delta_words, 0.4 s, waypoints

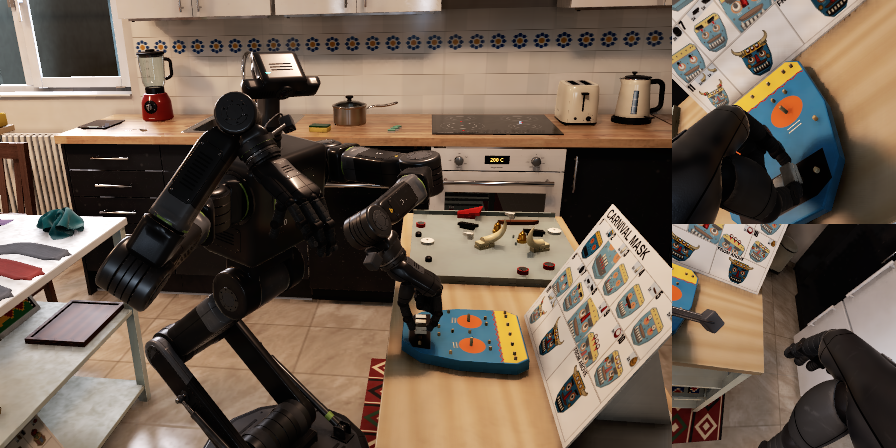R -66 361 921, 0 100 0, 83 0 -56, 96, tips 15 -12 123, 21 106 124, 4 106 125, -13 107 122, -28 104 102. L 151 594 1039, 0 100 0, -99 0 15, 8, tips 15 -31 124, 15 -64 125, 7 -45 63, -10 -43 56, -22 -41 51. Base. Camera 651, -1 34 94, 100 3 0

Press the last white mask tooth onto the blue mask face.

R right 0 tipaway 0 L left 2 down 6 ccw 1 close 8t500492498i501508498m500500500r500500500l501501500 B500500499
